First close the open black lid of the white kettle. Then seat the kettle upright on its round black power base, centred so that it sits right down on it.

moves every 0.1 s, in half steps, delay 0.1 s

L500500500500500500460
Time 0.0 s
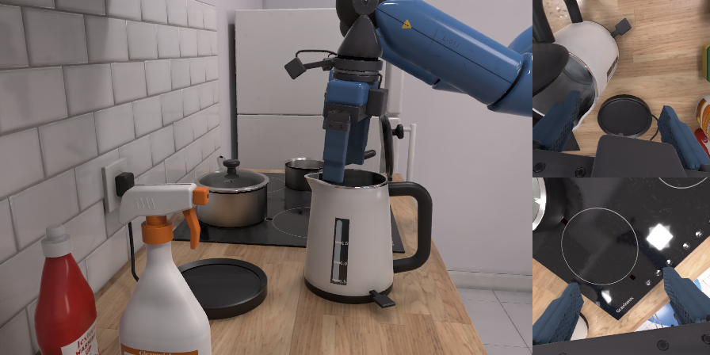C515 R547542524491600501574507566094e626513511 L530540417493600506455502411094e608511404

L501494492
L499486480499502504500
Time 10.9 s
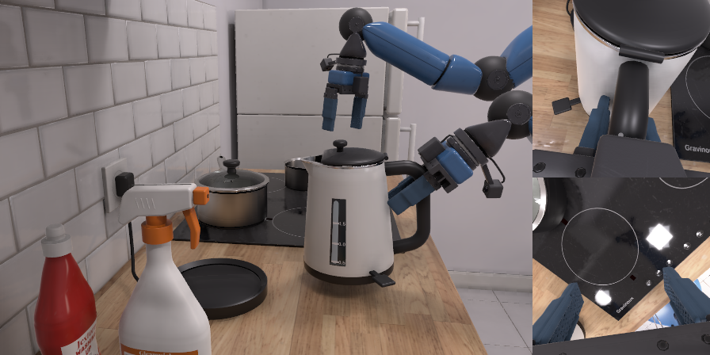C515 R546543524491600501574506566094e626513511 L554561437426566513518500598028e668545399

hold
L506486501
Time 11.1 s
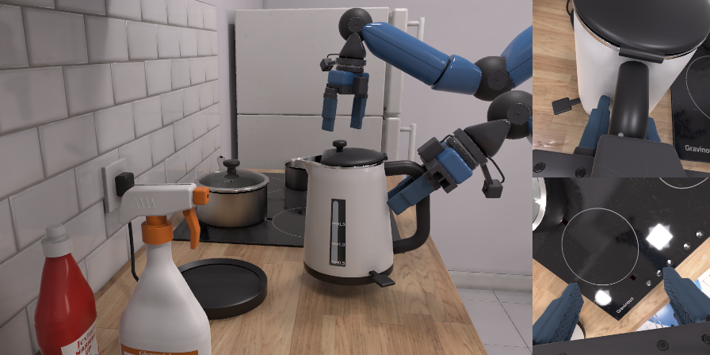C515 R546543524491600501574506566094e626513511 L554561437426566513518500598028e668545399

L506486501
hold
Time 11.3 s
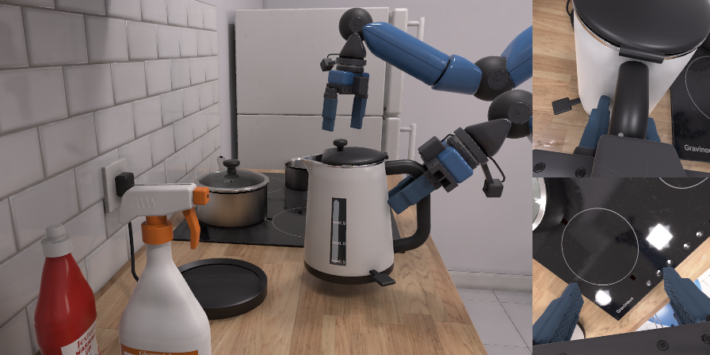C515 R546543524491600501574506566094e626513511 L554560437426566513518500598028e668545399

hold
L491484497
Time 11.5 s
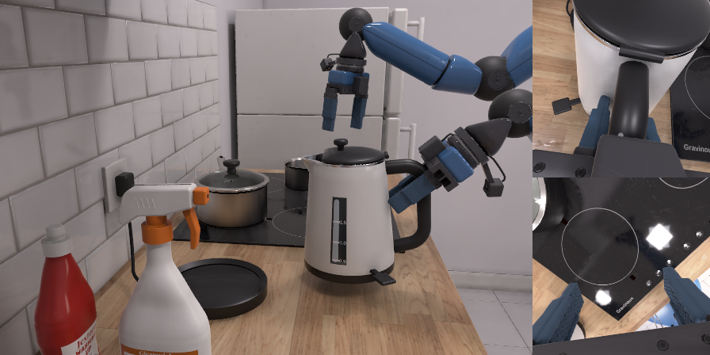C515 R546543524491600501574506566094e626513511 L554560437426566513518500598028e668545399

L477476493
L456472491504500512500
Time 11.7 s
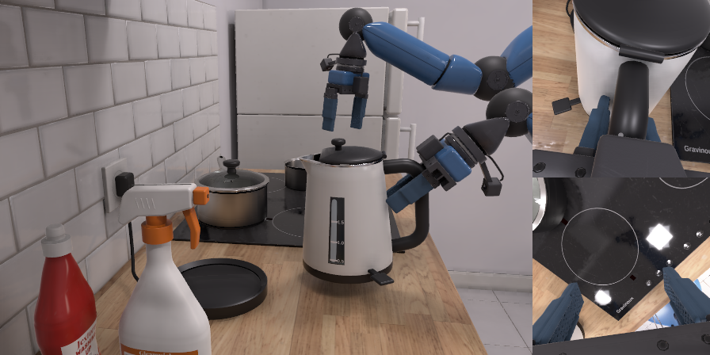C515 R546543524491600501574506566094e626513511 L552559436427567514518499598028e667545399

L440476489504500514500
L429480489
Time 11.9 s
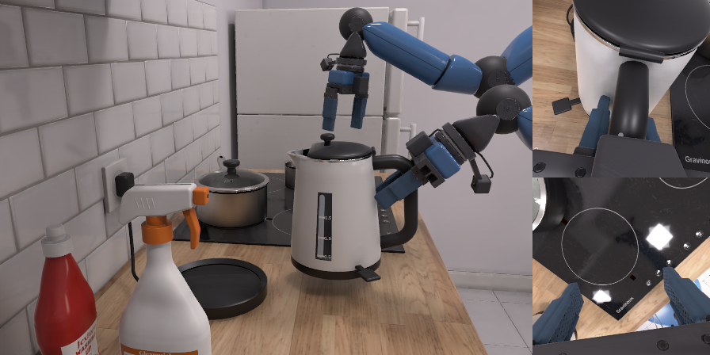C515 R547543524491600501574506566094e626513511 L546558435425565515518498598028e663544400

L421484488
L417486486
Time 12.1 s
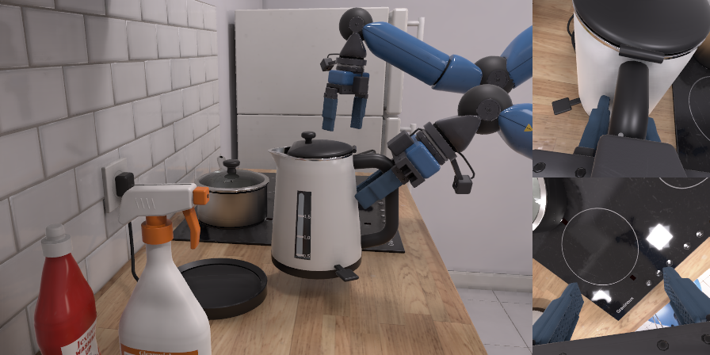C515 R546543524491600501574506566094e626513511 L537557434425565515518499598028e657543401

L419486486
L421486488
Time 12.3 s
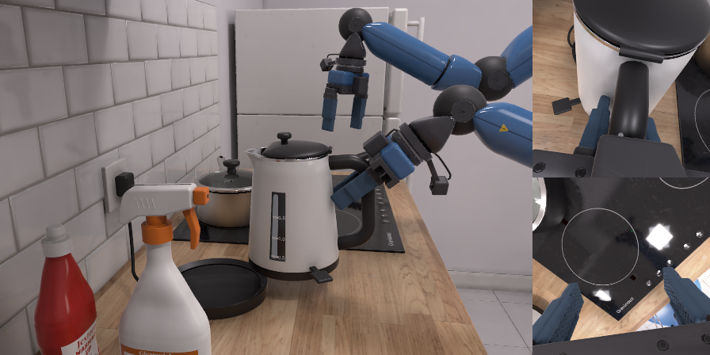C515 R546543524491600501574506566094e626513511 L527557433425564515518498598028e648540403

L421486488
L421488486
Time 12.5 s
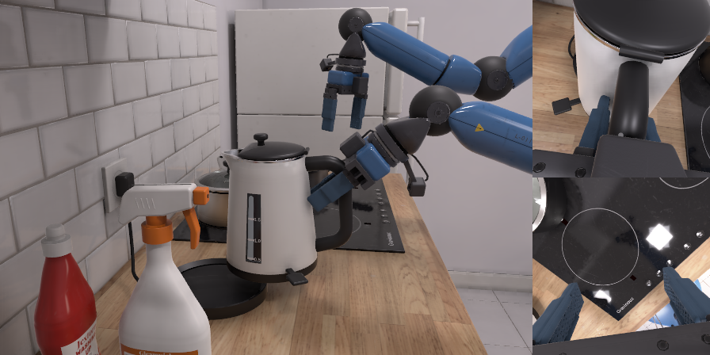C515 R546543524491600501574506566094e626513511 L518557431425565515518498598028e640537404

L423492488
L436496490
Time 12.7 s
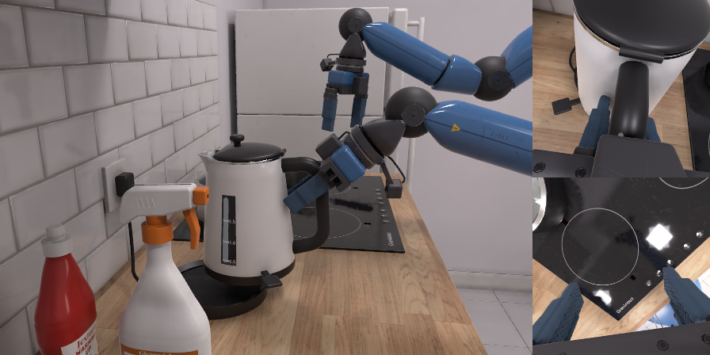C515 R546543524491600501574506566094e626513511 L508557430425564515518499598028e632533404

L448500492
L467500495
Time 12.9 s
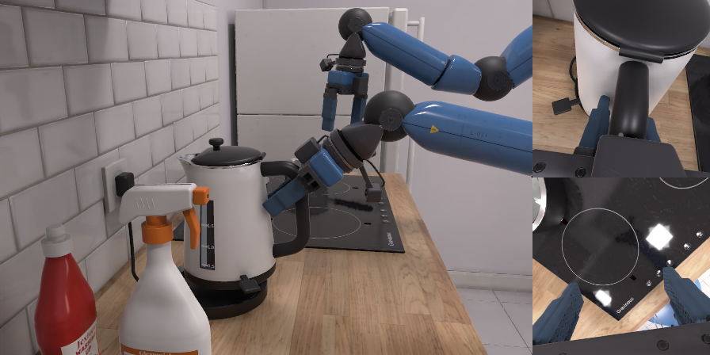C515 R546543524491600501574506566094e626513511 L501559429425564515518499598028e625528405

L481496497
L496490499
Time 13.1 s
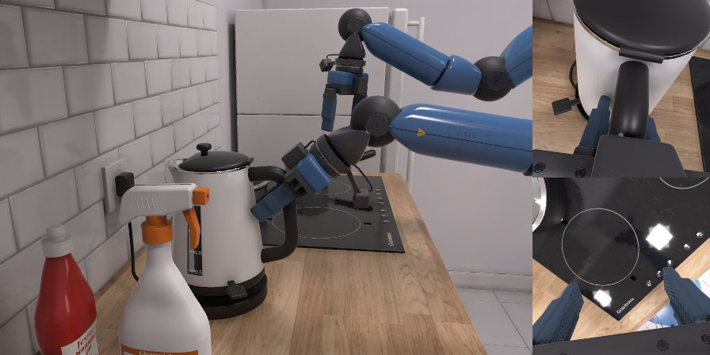C515 R546543524491600501574506566094e626513511 L497561428425565514518499598028e621525405

hold
L504486501
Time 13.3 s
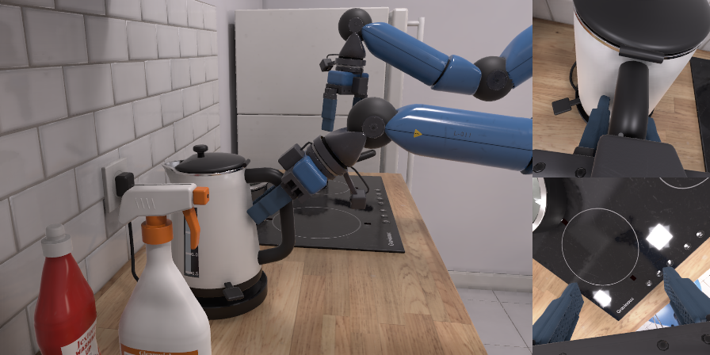C515 R546543524491600501574506566094e626513511 L496561428425565514518499598028e620523405

L504488501502500510500
L504488501
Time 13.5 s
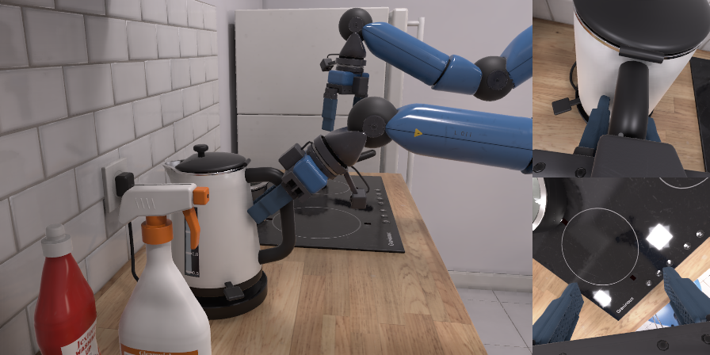C515 R546543524491600501574506566094e626513511 L496561428425564514518499598028e620523405

hold
hold
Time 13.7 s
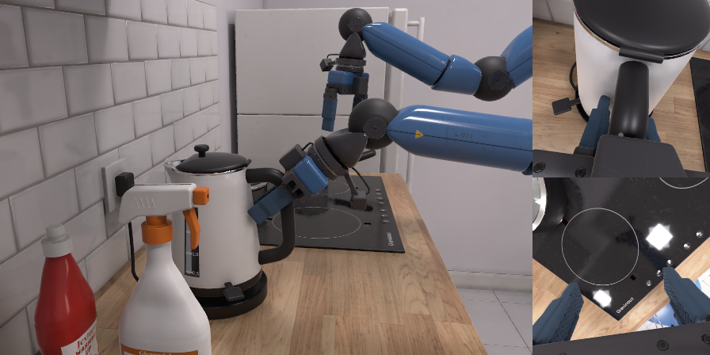C515 R546543524491600501574506566094e626513511 L496561428425564514518499598028e620524405

L504486501502500510500
L504492501
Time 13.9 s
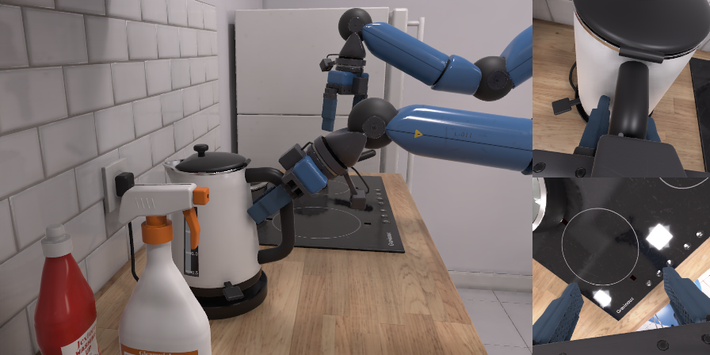C515 R546543524491600501574506566094e626513511 L496561428424564515518499598028e620524405

L504504499502500510500
L504510499
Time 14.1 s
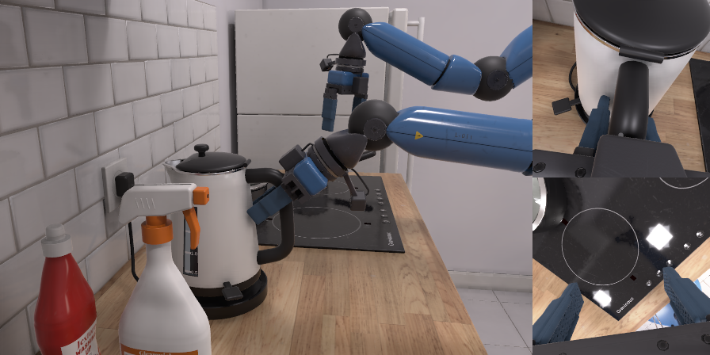C515 R546543524491600501574506566094e626513511 L496562428424563515518499598028e620524405

L504508499
L506502499501500506500
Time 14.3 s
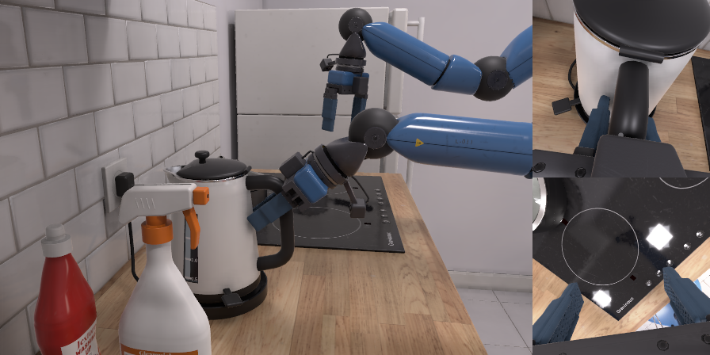C515 R546543524491600501574506566094e626513511 L496564428424563514518499598028e620524405

L506500499501500504500
L508498501
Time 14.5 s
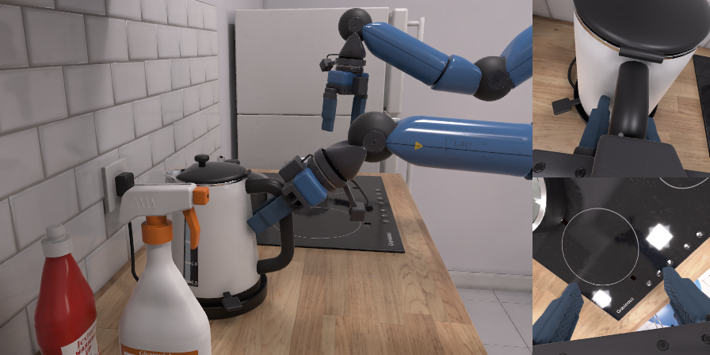C515 R546543524491600501574506566094e626513511 L496565428424563514518499598028e620524405

L508498501
hold
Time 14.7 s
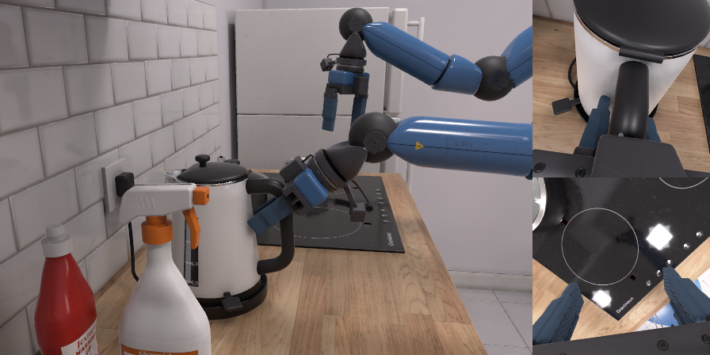C515 R547543524491600501574506566094e626513511 L496565428424563514518500598028e620524405

hold
L502502500499500496522
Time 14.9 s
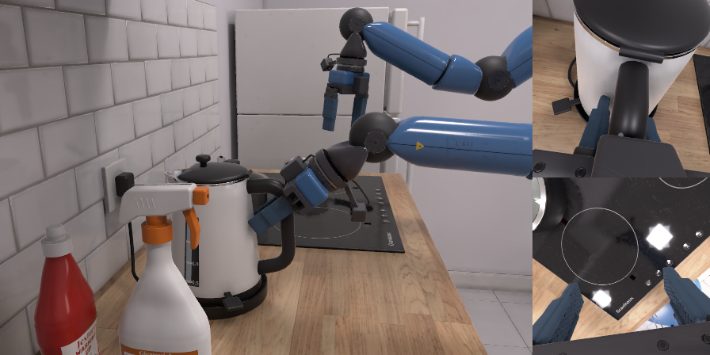C515 R547543524491600501574506566094e626513511 L497565428424563514518500598028e620524405

L502500500
hold
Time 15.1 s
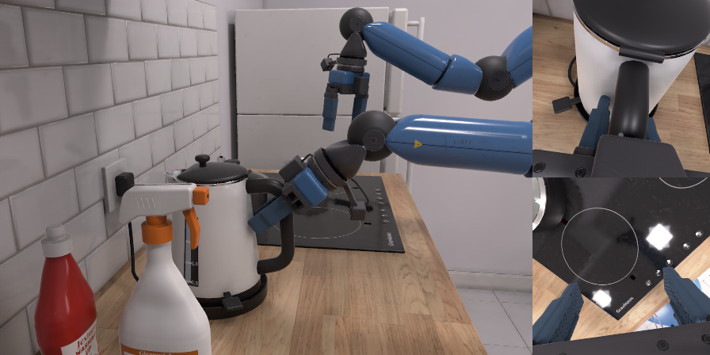C515 R547543524491600501574507566094e626513511 L496566428425564514518500598028e619523405

hold
L504500499
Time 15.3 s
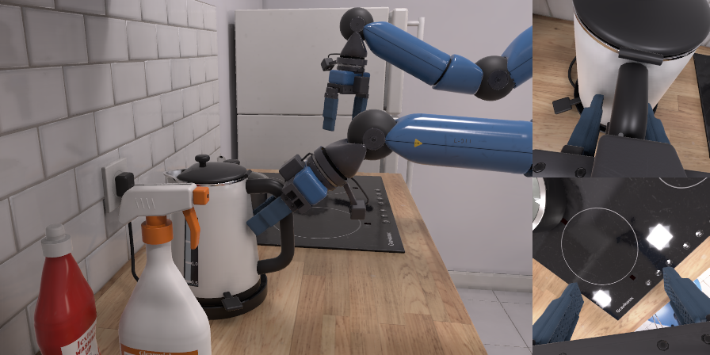C515 R547542524491600501574507566094e626513511 L496565428424564514518500598049e619523405

L502498500
hold
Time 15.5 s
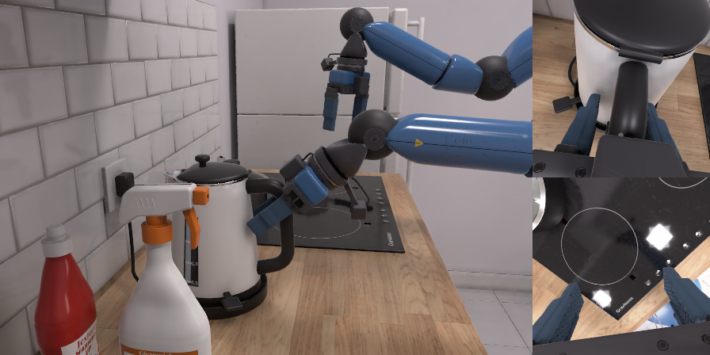C515 R547542524491600501574507566094e626513511 L497565428425564514518499598050e620523405

L502496500500500500520
L512488498
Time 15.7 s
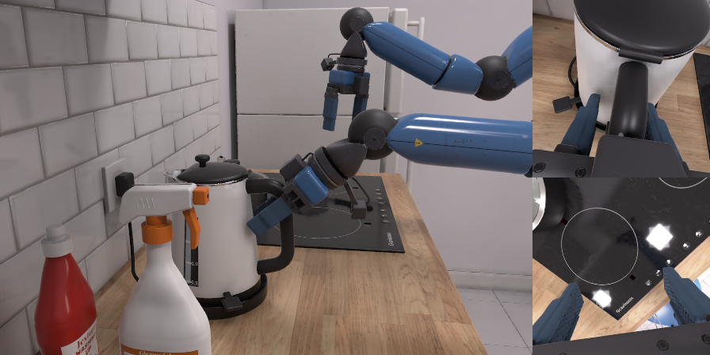C515 R547542524491600501574507566094e626513511 L497565428425564514518499598057e620523405

L526482496
L543472491
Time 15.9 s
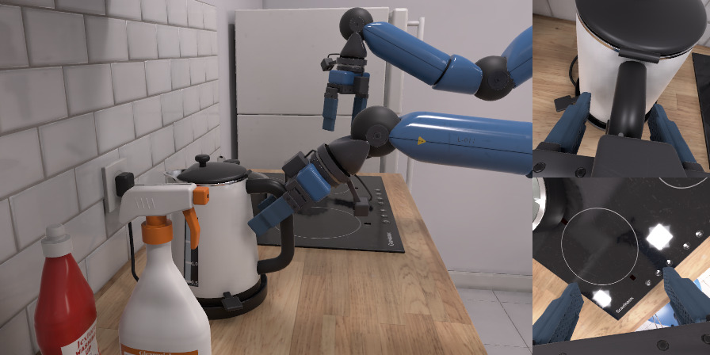C515 R547543524491600501574507566094e626513511 L498563428425564514518499598070e621524405

L557460489
L571454487500502502500
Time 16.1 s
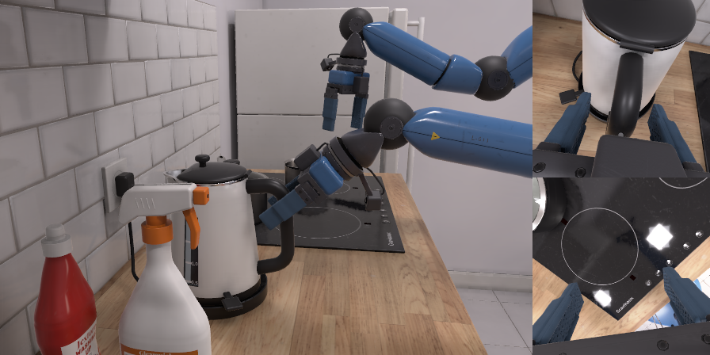C515 R547543524491600501574507566094e626513511 L504560427425564514518499598070e625528404

L577452486501502506500
L571456485501500506500
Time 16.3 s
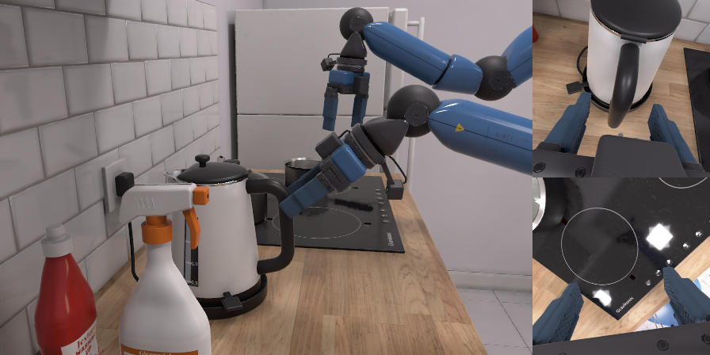C515 R547542524491600501574507566094e626513511 L512554425424563515519500598070e632532403

L559464489501500504500
L542476494501502504500
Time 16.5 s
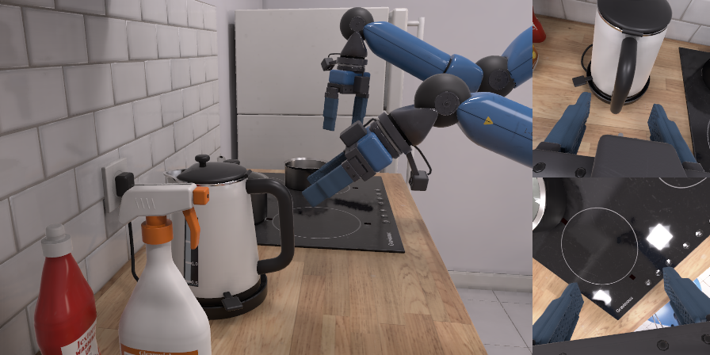C515 R547542524491600501574507566094e626513511 L520550424422561515518500598070e639537401

L526486496
L512492498
